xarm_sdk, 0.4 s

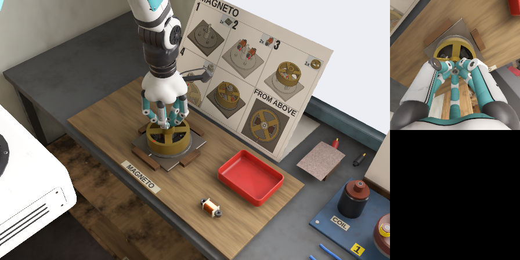R 518 116 100, 0 0 -100, -100 -1 0, 15, tips 0 -16 146, 14 -5 146, 9 12 146, -10 13 146, -16 -5 147. Camera 40 -462 817, 49 50 -71, 70 -71 -1
arm.set_servo_cartesian([518.0, 116.4, 100.4, 180.0, 0.0, -89.4])
arm.set_gripper_position(81)
arm.move_thumb(0.0, -15.6, 146.5)
arm.move_index(14.3, -5.0, 146.1)
arm.move_middle(9.0, 11.9, 146.4)
arm.move_ring(-9.6, 12.8, 146.1)
arm.move_little(-15.9, -4.7, 146.9)

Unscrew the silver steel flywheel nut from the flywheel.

arm.set_servo_cartesian([517.9, 117.0, 101.4, 179.9, -0.1, -89.9])
arm.set_gripper_position(100)
arm.move_thumb(0.0, -17.7, 146.4)
arm.move_index(15.7, -5.2, 146.3)
arm.move_middle(9.1, 13.0, 146.5)
arm.move_ring(-11.0, 14.4, 146.5)
arm.move_little(-16.8, -4.7, 146.9)
